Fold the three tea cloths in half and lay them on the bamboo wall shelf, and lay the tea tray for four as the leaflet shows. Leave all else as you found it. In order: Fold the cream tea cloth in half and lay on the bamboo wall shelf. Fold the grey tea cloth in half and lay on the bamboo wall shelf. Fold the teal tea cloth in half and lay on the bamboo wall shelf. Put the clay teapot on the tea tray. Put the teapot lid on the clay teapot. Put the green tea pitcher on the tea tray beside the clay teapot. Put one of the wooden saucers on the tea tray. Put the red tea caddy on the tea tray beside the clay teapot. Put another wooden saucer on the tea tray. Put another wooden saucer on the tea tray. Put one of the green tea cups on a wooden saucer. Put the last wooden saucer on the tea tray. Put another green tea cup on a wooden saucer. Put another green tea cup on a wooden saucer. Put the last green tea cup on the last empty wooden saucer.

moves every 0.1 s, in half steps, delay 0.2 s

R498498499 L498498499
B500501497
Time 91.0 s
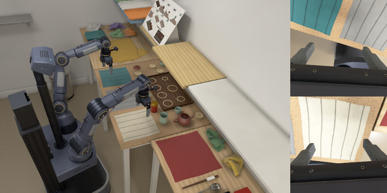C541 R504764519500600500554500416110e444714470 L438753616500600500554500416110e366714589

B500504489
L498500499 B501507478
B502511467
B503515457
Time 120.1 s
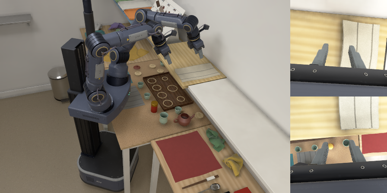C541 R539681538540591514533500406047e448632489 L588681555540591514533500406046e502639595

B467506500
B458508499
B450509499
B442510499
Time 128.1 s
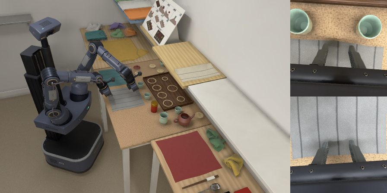C541 R448795582540591514533500406047e365711534 L497795598540591514533500406046e416719638

R498512499 L499514502
R498508499 L498508499
R497506501
hold
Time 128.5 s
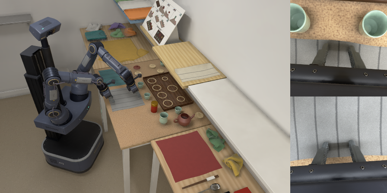C541 R448798582540590514533500406047e366711534 L497798598540590514533500406046e416719638

hold
R498506499499500502492 L498506499499500502493
hold
hold
R497506501500500500504 L498506499500500500504
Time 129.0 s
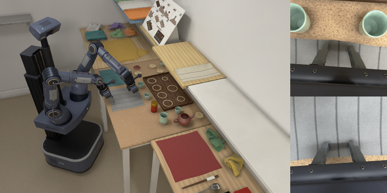C541 R448798582540591514533500406046e366711534 L497798598540590514533500406046e416719638

R497506501
hold
R497506501499500502495 L497506501499500502495
hold
hold
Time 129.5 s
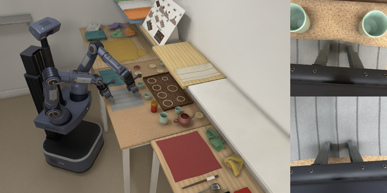C541 R448798582540590514533500406040e366711534 L497798598540590514533500406040e416719638

hold
hold
hold
R498506499499500502494 L498506499500500500494
hold
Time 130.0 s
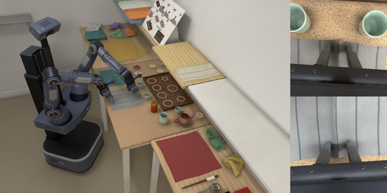C541 R448798582540590514533500406035e366711534 L497798598540590514533500406035e416719638

hold
hold
R497506501500500500495 L500506500499500502495
hold
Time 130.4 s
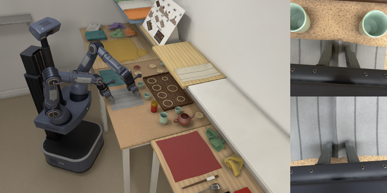C541 R448798582540591514533500406030e366711534 L497798598540590515533500406030e416719637

hold
hold
R497506501499500502494 L497506501500500500494
hold
hold
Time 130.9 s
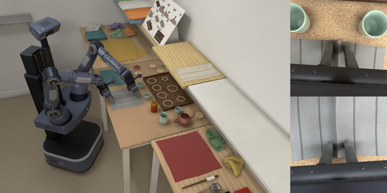C541 R448798582540590514533500406020e366711534 L497798598540591514533500406020e416719638

hold
R498506499500500500494 L497506501500500500494
hold
hold
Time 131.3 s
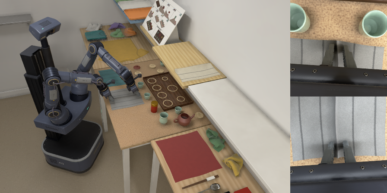C541 R448798582540590514533500406015e366711534 L497798598540590515534500406014e416719638

R496506500499500502500 L498506499499500502500
R497506501499500502495 L498506499499500502496
hold
hold
R498506499
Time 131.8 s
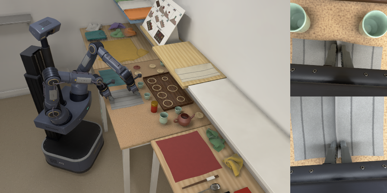C541 R448798582540590514533500406009e366711534 L497798598540590514534500406011e416719638

R498506499499500502497 L498506499500500500496
hold
R498506499500500500504 L499506502499500502503
hold
R498506499499500502495 L497506501500500500495
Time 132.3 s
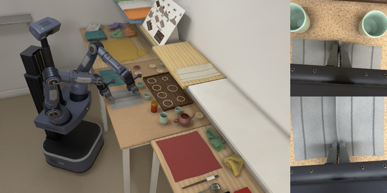C541 R448798582540591514533500406004e366711534 L497798598541590514534500406005e416719638

hold
hold
hold
hold
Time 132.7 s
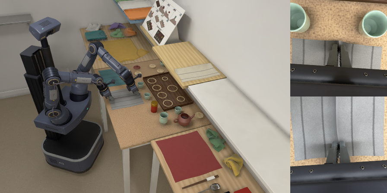C541 R448798582540591514533500406005e366711534 L497798598541590514534500406005e416719638

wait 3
R498504499 L498504499
R498498499e503494499 L498498499e506496502
R498490499e503484499 L498490499e506488502
R498478499e500474500 L500478500e503476499
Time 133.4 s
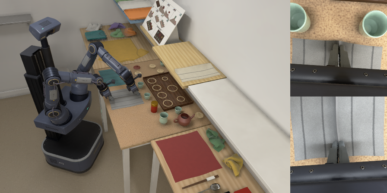C541 R448798582540591514533500406002e366711534 L497798598540590514534500406002e416719638

R497468501e500468500 L497466501e501468498
R497458501e500460500 L497458501e500462500
R497452501e498458499 L497452501e500458500
R497448501e497458498 L499448502e500458500
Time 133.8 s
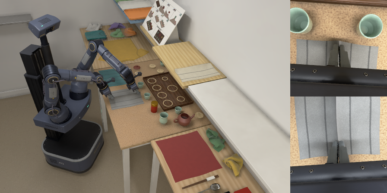C541 R448791582540591514533500406002e366705534 L497791598540590514534500406002e417713638

R497450501e498458499 L500448500e500458500
R500456500e500458500 L500456500e503460499
R500458500e502458501 L497460501e504460498
R497460501e503458499 L497460501e501460498
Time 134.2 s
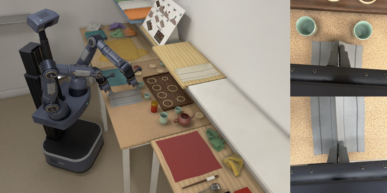C541 R448781582540591514533500406002e365696534 L497781598540590514534500406002e416704638

R497456501e501456498 L497456501e501458498
R497454501e500456500 L499454502e501458498
R500456500e502456501 L499456502e501458498
R499456502e502458501 L498456499e501458498
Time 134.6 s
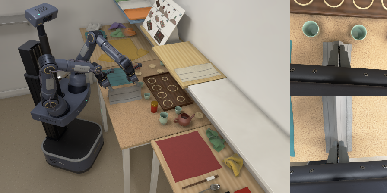C541 R448772582540591514533500406002e365687534 L497772598540590514534500406002e416695638

R497458501e503458499 L498458499e503458499
R497456501e501458498 L497454501e503458499
R498456499e500458500 L499456502e501458498
R498456499e500458500 L499456502e501458498
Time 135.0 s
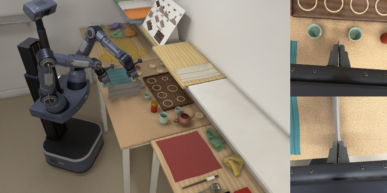C541 R448763582540591514533500406002e365678534 L497763598540590514534500406002e416686638

R497460501e502458501 L497460501e504460498
R497458501e502458501 L497458501e503460499
R497458501e503458499 L498458499e501460498
R499454502e501458498 L500454500e501458498
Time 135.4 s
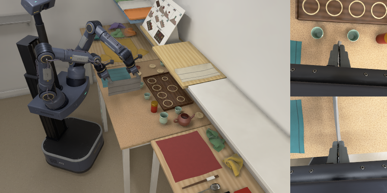C541 R448755582540591514533500406002e365669534 L497755598540590514534500406002e416677638

R499456502e503458499 L500456500e501458498
R497458501e500458500 L497456501e501460498
R498460499e500458500 L497460501e503460499
R498458499e500458500 L497458501e503460499
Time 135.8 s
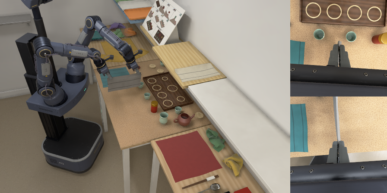C541 R448745582540591514533500406002e365660534 L497745598540590514534500406002e416668638

R497458501e502458501 L499458502e501460498
R497456501e500458500 L497456501e501460498
R497456501e501458498 L497454501e501458498
R497456501e501458498 L497456501e501458498
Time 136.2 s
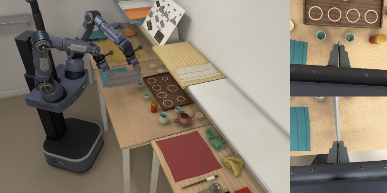C541 R448737582540591514533500406002e365651534 L497737598540590514534500406002e416659638

R497456501e503458499 L498456499e503458499
R497458501e502458501 L497458501e504460498
R500456500e502458501 L499456502e501458498
R497462501e502460501 L499462502e502460497
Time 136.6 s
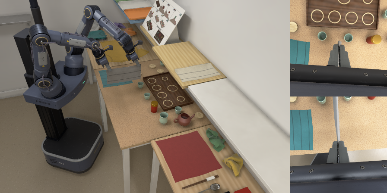C541 R448727582540591514533500406002e365642534 L497728598540590514534500406002e416650638

R497468501e504460500 L498466499e505462496
R497476501e506466502 L497476501e505468496
R497484501e504480500 L499486502e504482498
L499492502
